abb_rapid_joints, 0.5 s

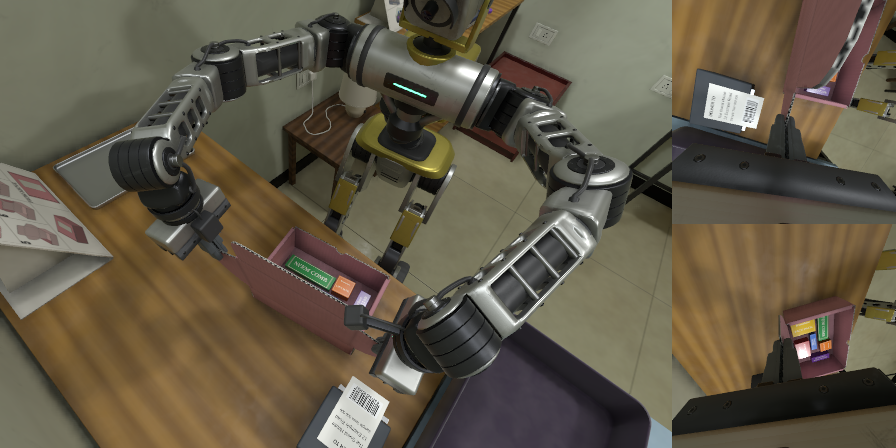R joints 95 19 -82 47 -80 100 -59, 572 -139 984, -11 20 -97, -99 0 11, 2. L joints 110 21 -120 49 -48 87 -68, 571 176 982, -11 -21 -97, -99 0 11, 2. Torso joints 357. Base. Camera 753 133 1500, -54 -20 -82, -48 87 11
T_ROB_R: MoveAbsJ [94.7,18.7,-81.7,47.1,-79.8,100.0,-58.7], vmax, fine, tool0;
T_ROB_R: g_MoveTo 1.7;
T_ROB_L: MoveAbsJ [109.6,21.1,-119.8,49.3,-47.9,87.2,-67.5], vmax, fine, tool0;
T_ROB_L: g_MoveTo 1.7;
Set_torso [356.7];
Set_base [0.0,0.0,0.0];

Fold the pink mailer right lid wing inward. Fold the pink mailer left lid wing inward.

T_ROB_R: MoveAbsJ [94.9,25.8,-82.2,63.8,-80.8,95.3,-26.5], vmax, fine, tool0;
T_ROB_R: g_MoveTo 0.4;
T_ROB_L: MoveAbsJ [116.9,25.4,-126.1,65.2,-47.4,76.9,-38.0], vmax, fine, tool0;
T_ROB_L: g_MoveTo 0.0;
